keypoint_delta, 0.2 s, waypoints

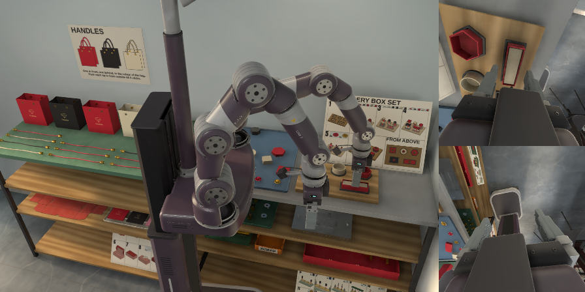R 220 871 893, 0 100 0, -15 0 -99, 94. L 477 1049 1252, 0 100 0, -30 0 -95, 57. Base. Camera 1122, -3 57 82, 100 6 0

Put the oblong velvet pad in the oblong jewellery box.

R499500501501499499501499499 L479489509501500500501500500 B500500500
